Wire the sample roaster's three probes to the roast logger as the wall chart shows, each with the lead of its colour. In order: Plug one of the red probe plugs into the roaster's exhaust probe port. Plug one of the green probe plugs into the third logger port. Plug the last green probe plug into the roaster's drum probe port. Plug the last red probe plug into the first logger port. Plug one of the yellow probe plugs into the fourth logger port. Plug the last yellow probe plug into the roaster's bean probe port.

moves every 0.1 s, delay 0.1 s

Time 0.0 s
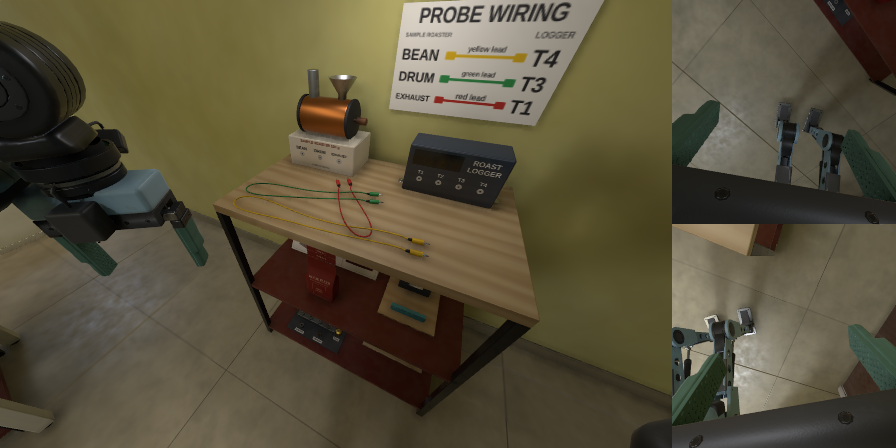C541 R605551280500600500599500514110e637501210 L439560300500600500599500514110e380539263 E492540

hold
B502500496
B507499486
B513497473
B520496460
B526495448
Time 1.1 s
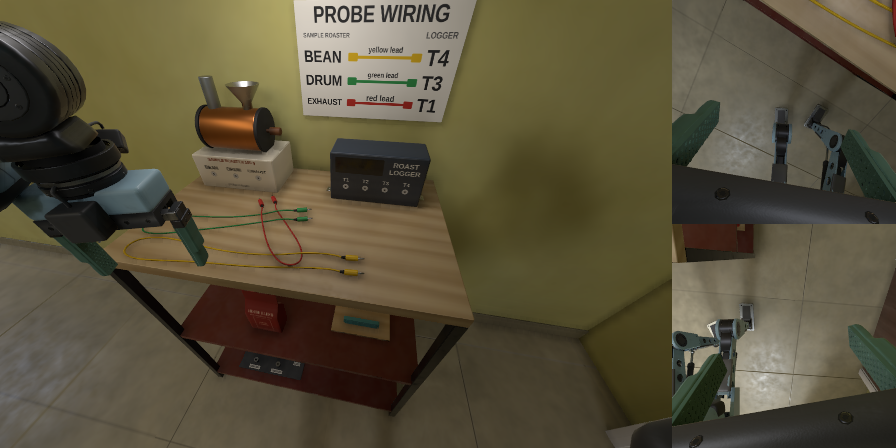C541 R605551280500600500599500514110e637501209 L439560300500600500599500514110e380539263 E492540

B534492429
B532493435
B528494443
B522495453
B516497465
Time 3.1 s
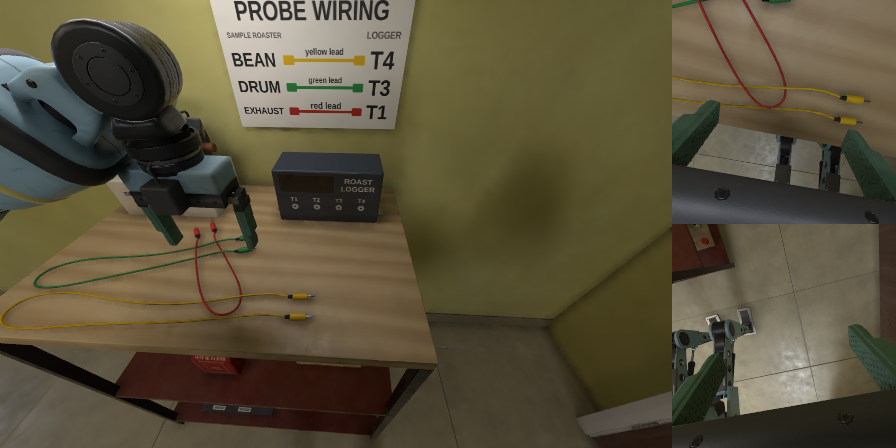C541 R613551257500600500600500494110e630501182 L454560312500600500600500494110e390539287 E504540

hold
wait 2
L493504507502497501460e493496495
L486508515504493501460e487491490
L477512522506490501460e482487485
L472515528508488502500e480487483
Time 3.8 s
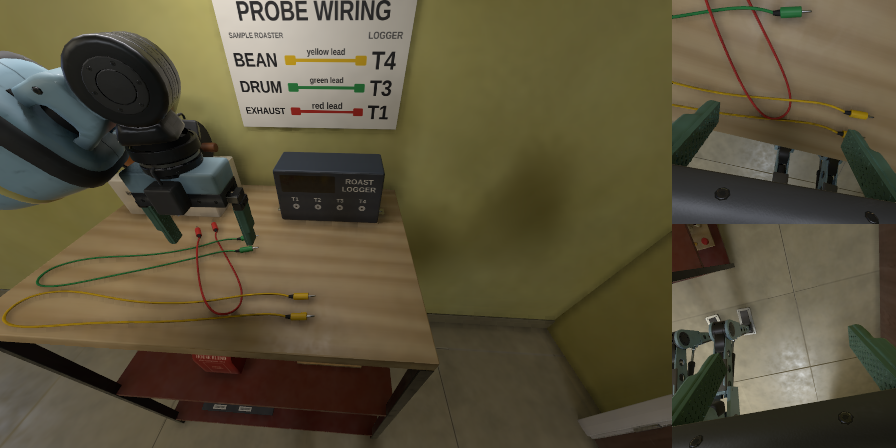C541 R613551257500600500600500493110e630501182 L447564319498600506600502505104e385535283 E504540

L468516533509486502500e482494484
L467517535509485502460
L467517535510484502460
L466518534510484503464
L466518534510485503500
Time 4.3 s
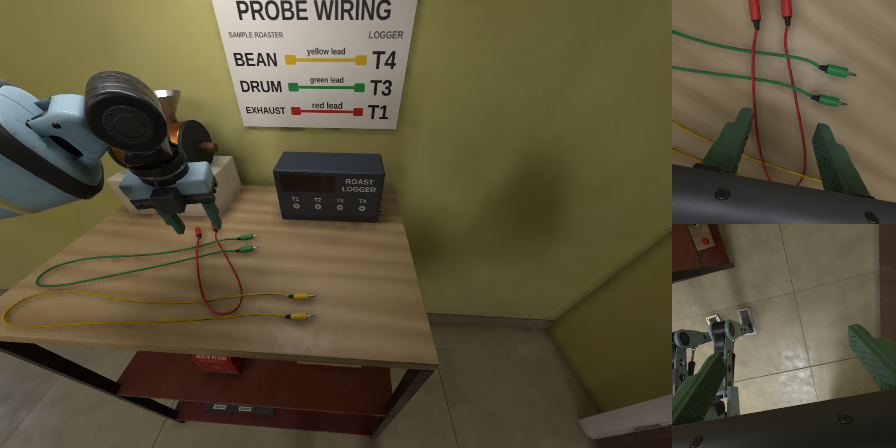C541 R613551257500600500600500493110e630501182 L431572335490598520595503530040e378536277 E504540

L468519533510485502500
L471522530509485502500
L475524526508487502500
L483522518506491502500e498506498
L491518510504495501500
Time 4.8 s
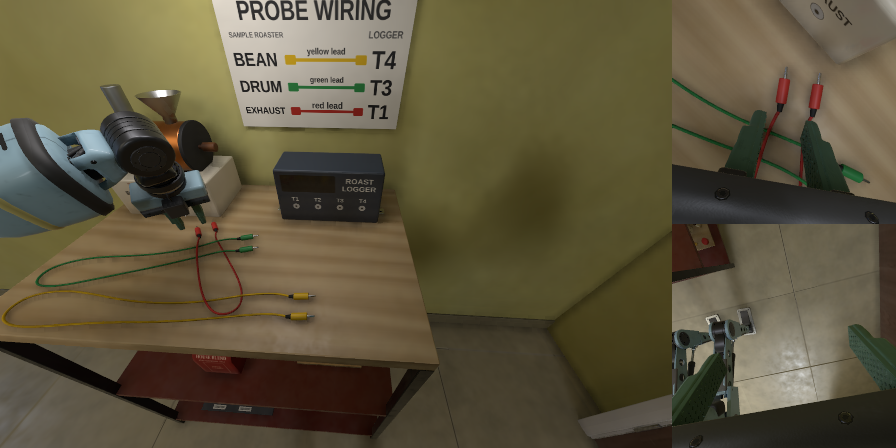C541 R613551257500600500600500493110e630501182 L417584350481593530585501552032e376542276 E504540

L497509505
L499504502500499500500
hold
hold
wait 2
L500500499
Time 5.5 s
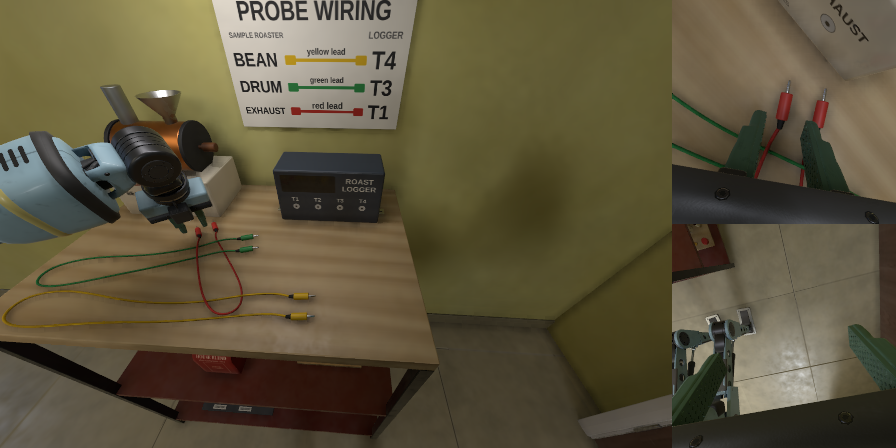C541 R613551257500600500600500493110e630501182 L416586351480593531584500554032e377542276 E504540

hold
hold
hold
L499506502
L497512504
L497515505
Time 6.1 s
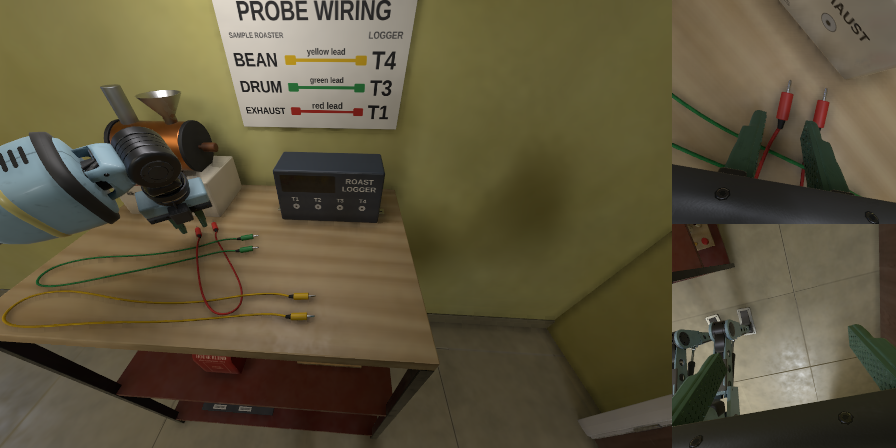C541 R613551257500600500600500493110e630501182 L415588352480593531584500554032e376543276 E504540

L497513505
L498510504
L498507503
L499504502
L499503501
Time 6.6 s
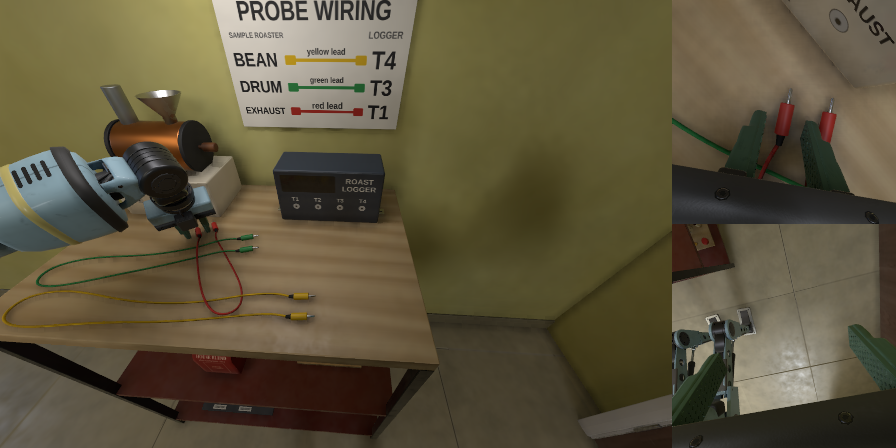C541 R613551257500600500600500493110e630501182 L414594354480593531584500554032e377545277 E504540

hold
hold
L500500499500500500467
hold
L500500500
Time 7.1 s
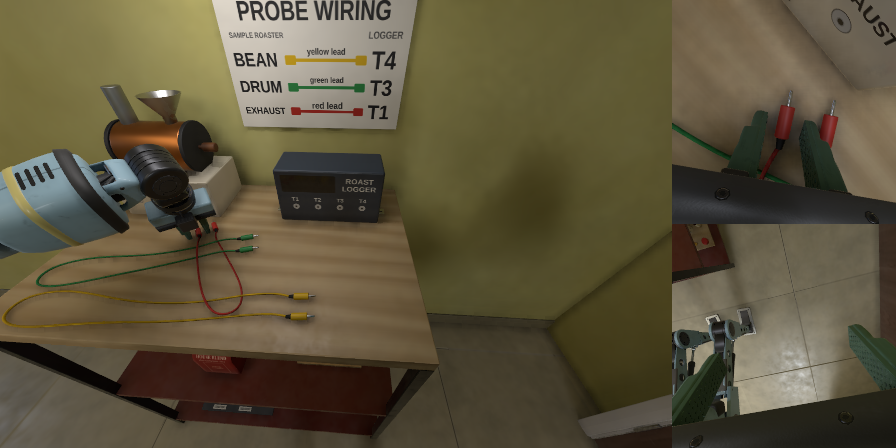C541 R613551257500600500600500493110e630501182 L414594354480593531584500554016e377546276 E504540

hold
L500499500
L500495500
L500490500
L500485500
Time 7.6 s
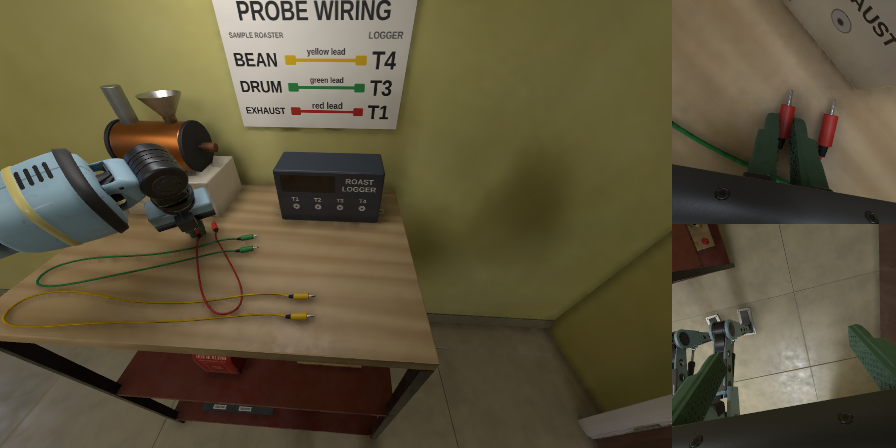C541 R613551257500600500600500493110e630501182 L414593354480593531584500554011e377545276 E504540

L500483500
L500489500
hold
hold
L499498501500503500500
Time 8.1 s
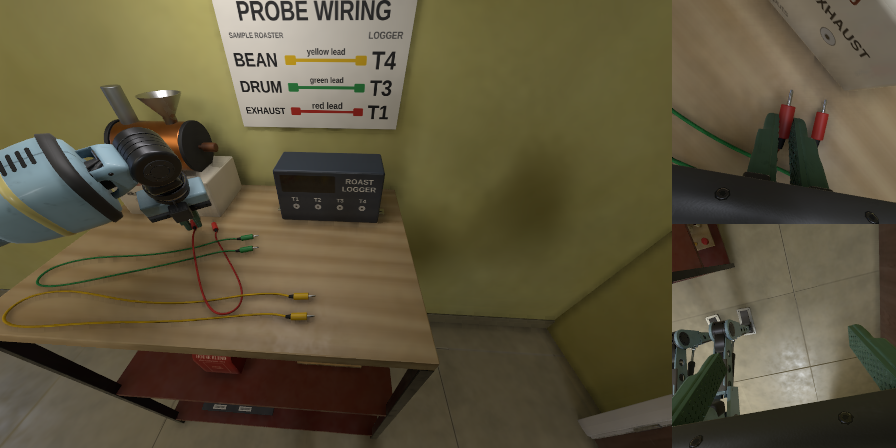C541 R613551257500600500600500493110e630501182 L414588354480593531584500554011e377543277 E504540

L497496501500506500500
L495494501501509500500
L495493500501512500500
L494492501500514500500
L493491502500516500500e493494492
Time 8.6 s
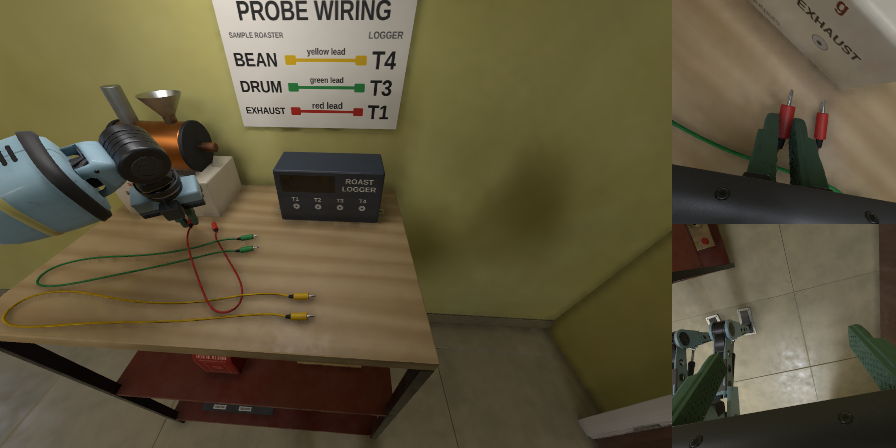C541 R613551257500600500600500493110e630501182 L412584354486593535593500538011e374543273 E504540

L492491503500517500500
L491492504500517500500
L492496507500516500500
L493499509500515500500
L496502508500514500500
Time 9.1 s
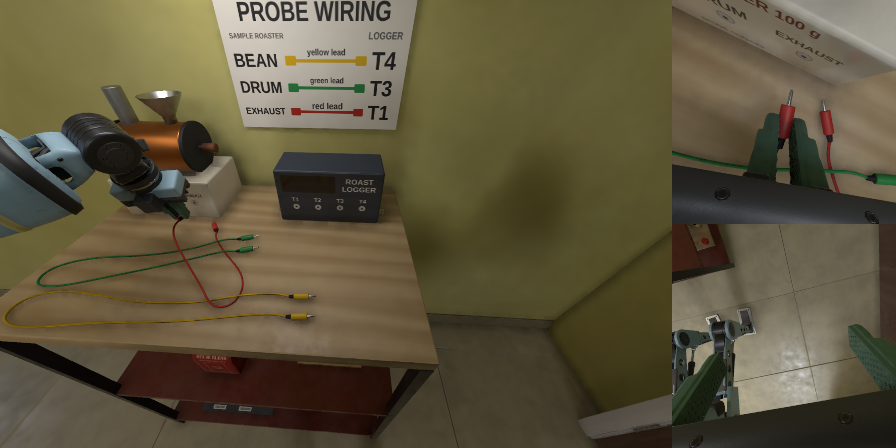C541 R613551257500600500600500493110e630501182 L408581357496593537599500511011e372542270 E504540

L498504507500511500500
L499505506500508500500
L501505505500505500500
hold
hold
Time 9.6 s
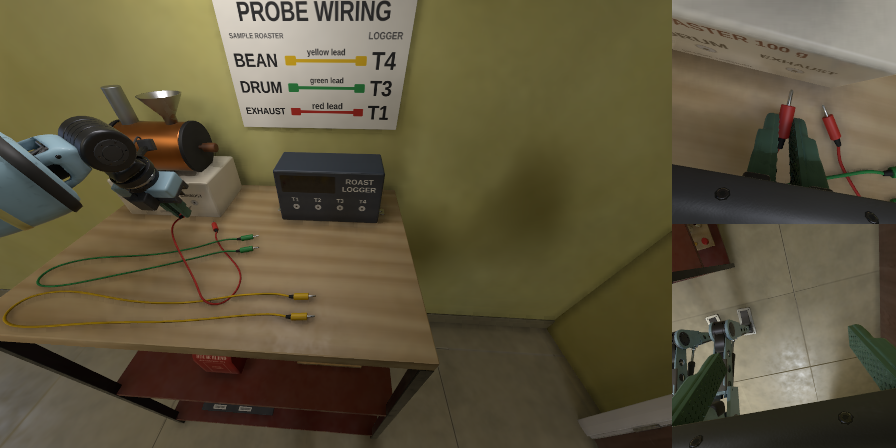C541 R613551257500600500600500493110e630501182 L407584360502593537600500495011e372543271 E504540

hold
L499500504
L498500508
L499500509
L501500507
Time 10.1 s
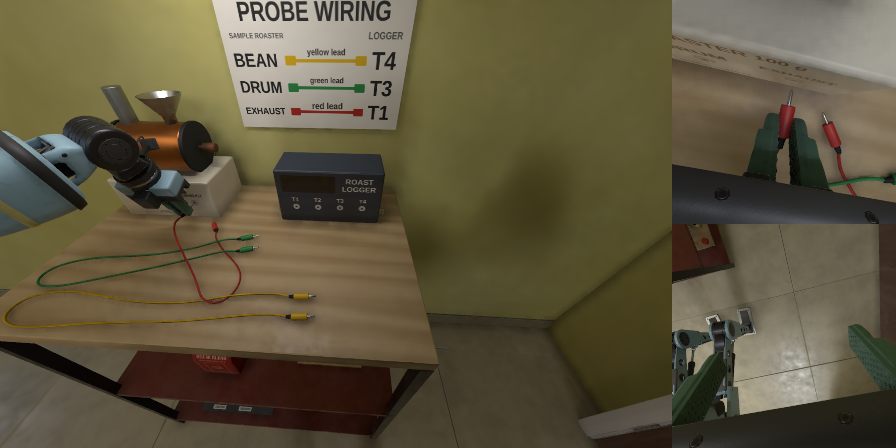C541 R613551257500600500600500493110e630501182 L407584363502593537600500495011e373543273 E504540

L500499506
L500499506
L500500507
L500500508
L501500509
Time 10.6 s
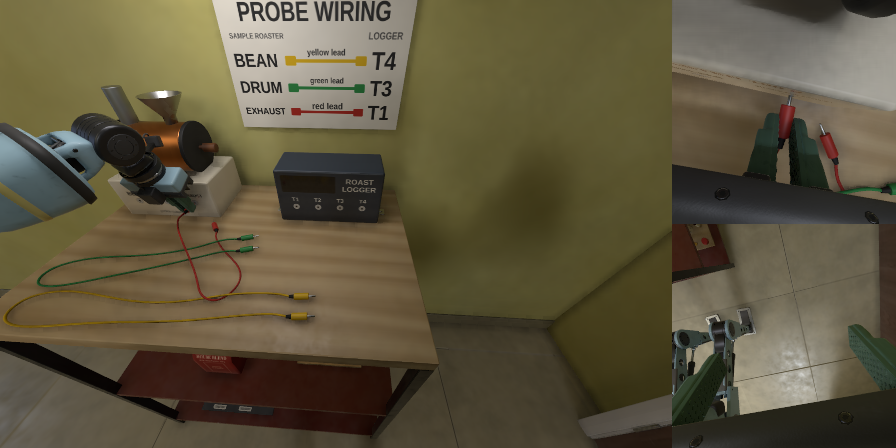C541 R613551257500600500600500493110e630501182 L407583366502593537600500495011e376543276 E504540

L501500509
L501500509
L500500508
L500500506
hold
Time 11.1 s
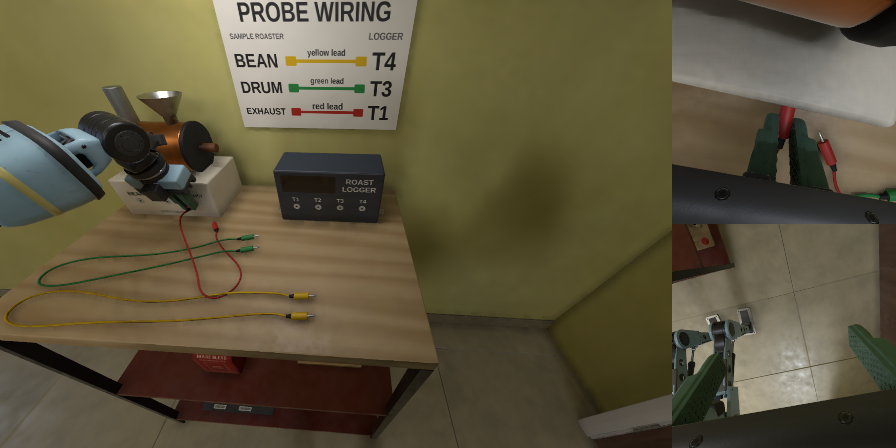C541 R613551257500600500600500493110e630502183 L407584368502593536600500495011e377543278 E504540

L500500503
L500500501
L500500499
L500500499
hold
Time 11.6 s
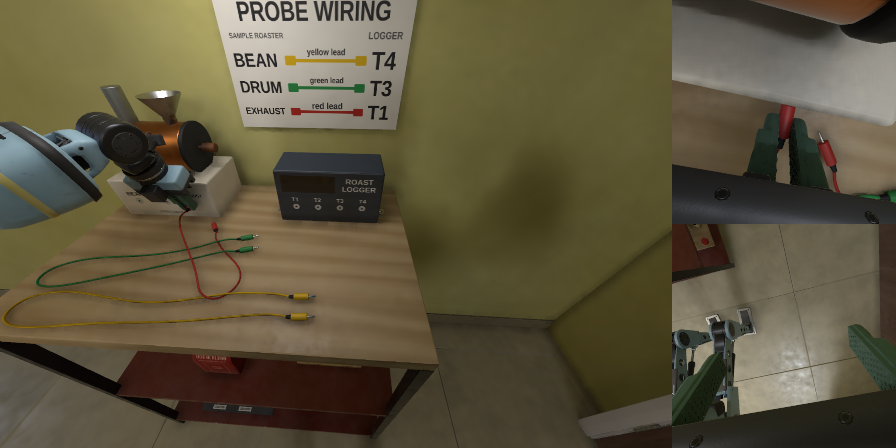C541 R613551257500600500600500493110e630501182 L407584367502593537600500495011e376543276 E504540

hold
hold
L500500499500500500522
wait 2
L500500499
L501499499e499496499
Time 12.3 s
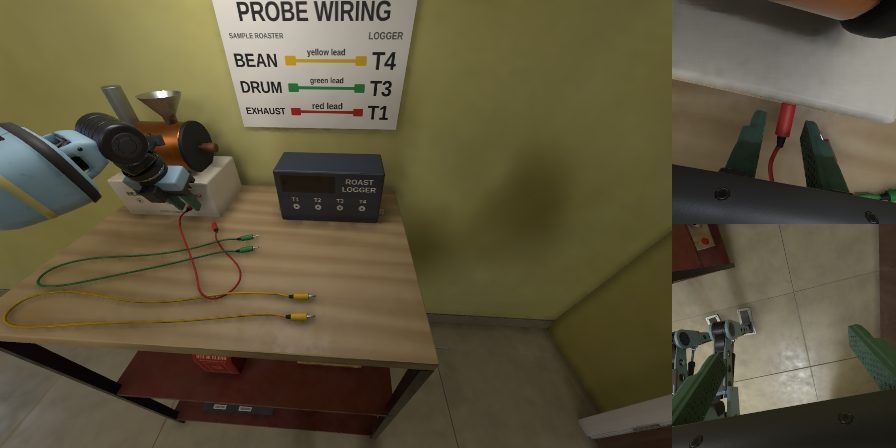C541 R613551257500600500600500493110e630501182 L407584367502593537600500495033e376543276 E504540

L503493495500501500500
L505486491500503500500
L509486487500508500500
L513490486500513500500
L515494486500517500500
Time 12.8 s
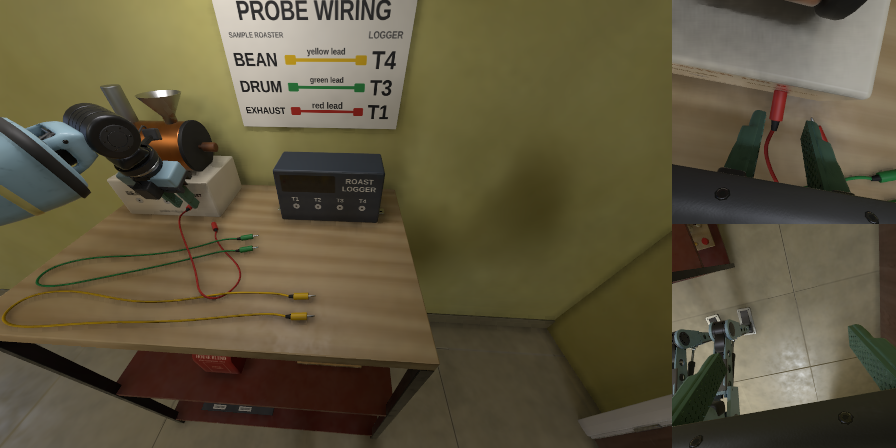C541 R613551257500600500600500493110e630501182 L410578362505593537599500487033e374541273 E504540

L517497486500518500500
L518499486500518500500
L520500486499519499500
L520501486499519499500
L519502486500518500500e499499499
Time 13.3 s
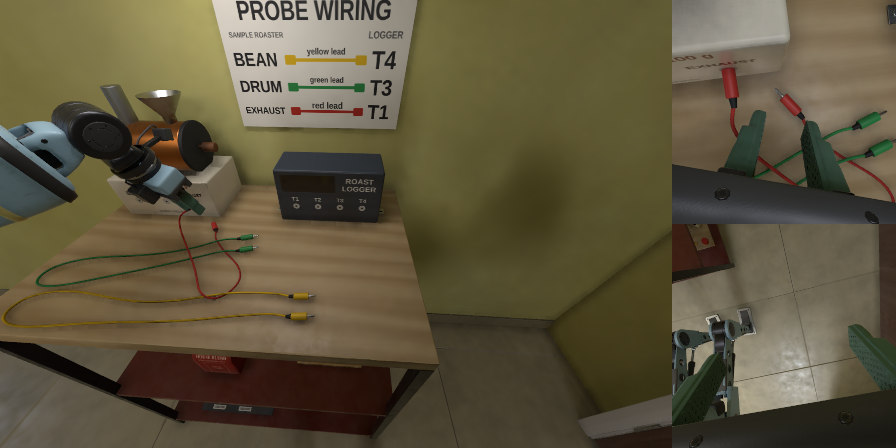C541 R613551257500600500600500493110e630501182 L420577355517593533589500454033e372542271 E504540

L518503486500518500500e499499499
L518502487500518500500
L519502487500518500500
L520502487500518500500
L520504487500518500500
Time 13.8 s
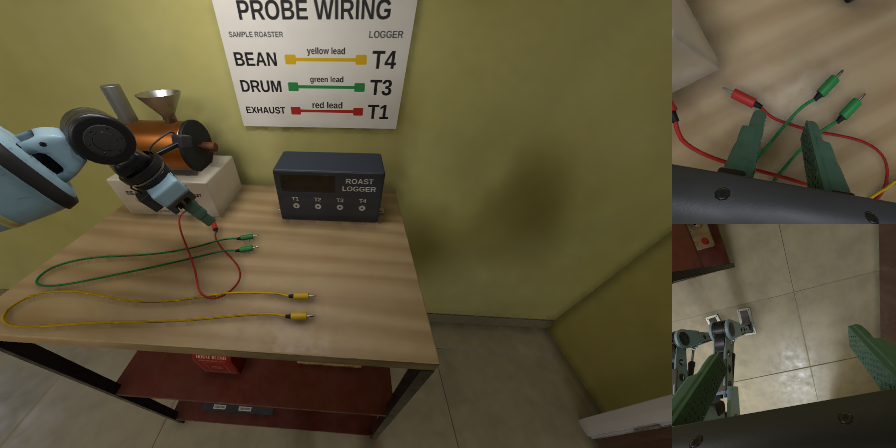C541 R613550257500600500600500493110e630501182 L430578348527593526568500427033e372542271 E504540

L519505487500518500500
L519506487500519500500
L519507488499518499500
L517509490499517499500
L515511493500515500500e504502504
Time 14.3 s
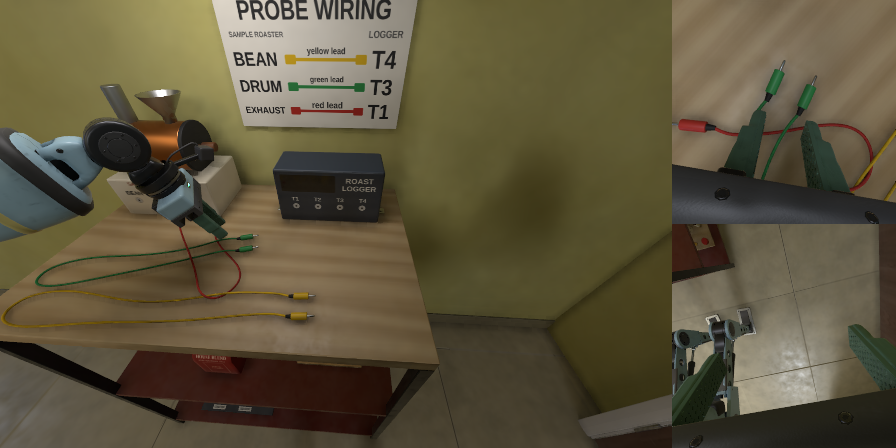C541 R613550257500600500600500493110e630501182 L440581341535593515540500408033e374544274 E504540

L511512496500511500500
L507511498500507500500
L503507499
hold
hold
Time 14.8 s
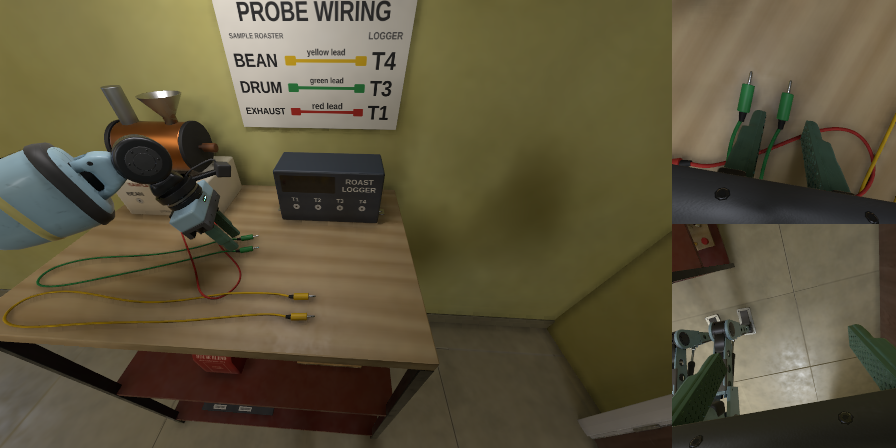C541 R613551257500600500600500493110e630501182 L445587339536593510526500403033e376546275 E504540

L500500500
hold
L501504500
L504510501
L506514501
L506514502
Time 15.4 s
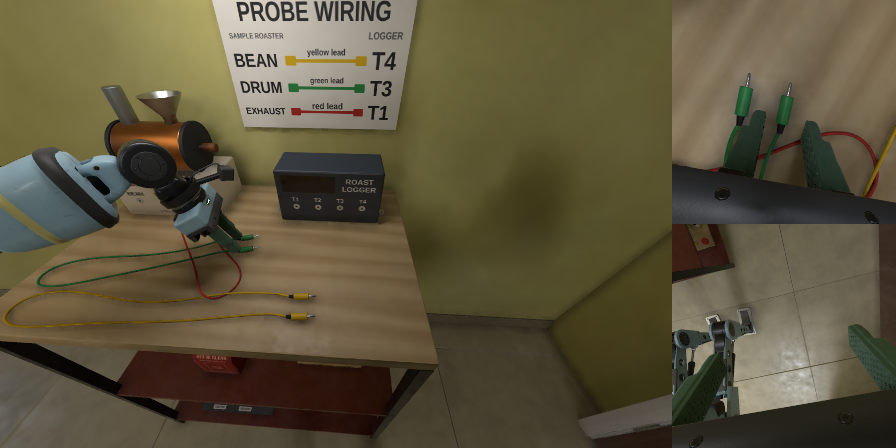C541 R613551257500600500600500493110e630501182 L446590340536593510526500403033e376547276 E504540

L505511501
L504508501
L502506501
L501504501
L501502500
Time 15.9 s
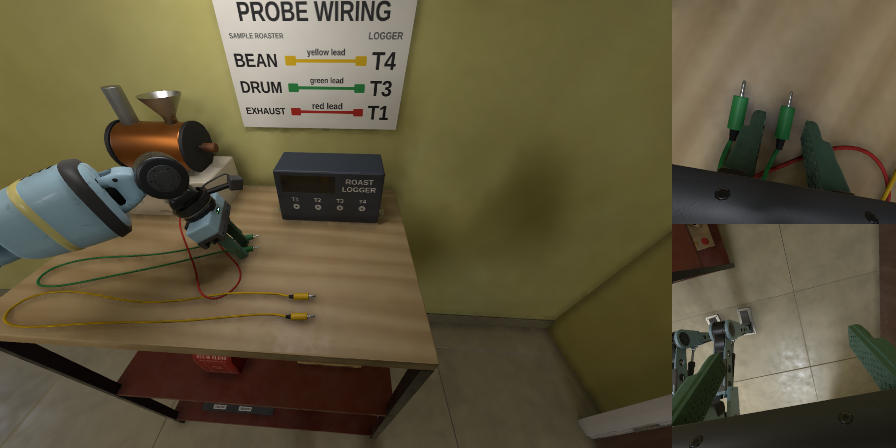C541 R613551257500600500600500493110e630501182 L448594340536593510526500403033e377549277 E504540

hold
hold
L500500500500500500467
hold
hold
hold
